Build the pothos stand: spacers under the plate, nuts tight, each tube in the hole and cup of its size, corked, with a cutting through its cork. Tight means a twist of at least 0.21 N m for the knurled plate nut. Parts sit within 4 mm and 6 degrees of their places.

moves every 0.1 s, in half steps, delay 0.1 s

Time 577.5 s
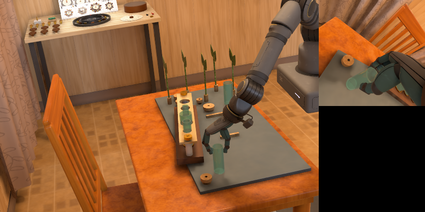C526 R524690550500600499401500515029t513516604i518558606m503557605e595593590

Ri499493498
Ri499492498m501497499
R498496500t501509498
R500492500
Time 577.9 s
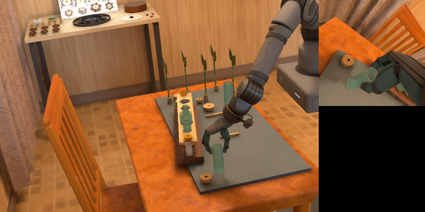C526 R524690550500600499401500515027t512518604i518558606m503558605e595593590

R500486500t502510498m500497499
R500480500
R498476502i500492498
R498472502t501511498
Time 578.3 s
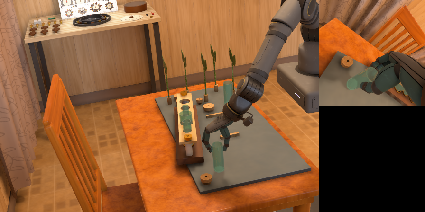C526 R524688550500600499401500515027t513518604i518558606m503557605e596592591

R499476504
R499482504i499491498
Rt501512498
hold
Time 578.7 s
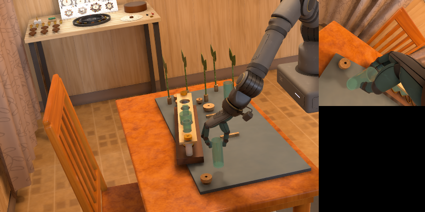C526 R524684550500600499401500515027t513518604i518558606m503557605e596590592

hold
R501494504
R504488507m500497499
R507474513
R508462519
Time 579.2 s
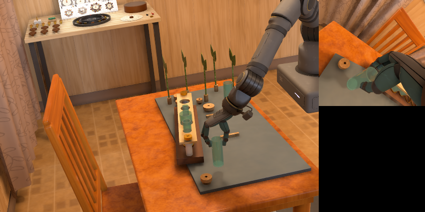C526 R524683551500600499401500515027t513518605i518558606m503557605e596589593

R511448524e521462522
R513440532
R513440542502502500500
R511446555502504500500
